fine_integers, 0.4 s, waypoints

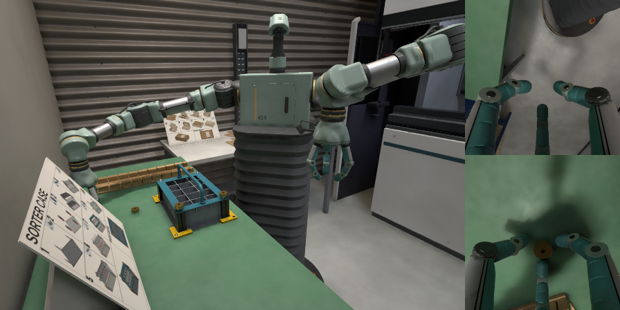R 483 -605 15, 0 0 -100, -20 -98 0, 44, tips 0 -30 147, 26 15 147, -26 15 146. L 400 199 196, 0 0 -100, -100 -8 0, 37, tips 0 27 146, 23 -13 146, -23 -13 146. Base. Camera 1091 157 472, -90 -30 -32, -31 95 -3
48324,-60469,1512,31221,-3087,-15,4373,0,-2992,14685,2596,1504,14685,-2576,1474,14636,39984,19906,19606,-23081,21303,83,3747,0,2650,14608,2348,-1321,14616,-2314,-1343,14607,0,0,0

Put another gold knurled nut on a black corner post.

48389,-60388,1531,31217,-3083,-22,1918,0,-1692,14685,1493,906,14684,-1576,874,14636,39995,19905,19606,-23041,21295,78,3760,0,2575,14605,2353,-1334,14611,-2241,-1293,14599,-1,-4,2
